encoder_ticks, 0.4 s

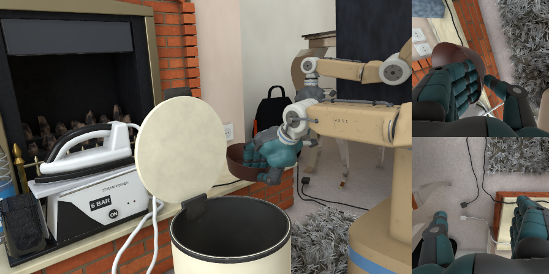R joints 50 15 69 15 -101 -81, 661 -242 152, 0 0 -100, 0 100 0, 156, tips 0 -96 181, 43 93 184, 14 93 184, -14 93 184, -43 93 184. L joints -8 16 116 22 -47 -19, 480 287 119, 67 -14 -73, -67 31 -67, 11, tips 0 20 179, 43 -17 182, 14 -17 182, -14 -17 182, -43 -17 182. Torso joints 139. Camera -122 925 443, 79 -57 -23, -60 -80 -7
2619,2217,2830,2215,904,1129,156,0,-96,181,43,93,184,14,93,184,-14,93,184,-43,93,184,1953,2235,3367,2300,1511,1831,11,0,20,179,43,-17,182,14,-17,182,-14,-17,182,-43,-17,182,139

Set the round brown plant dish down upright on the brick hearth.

2619,2217,2832,2216,903,1129,156,0,-96,181,43,93,184,14,93,184,-14,93,184,-43,93,184,2175,2159,3193,2271,1409,1848,0,0,-1,170,43,-5,178,14,-8,179,-14,-8,179,-43,-4,176,140
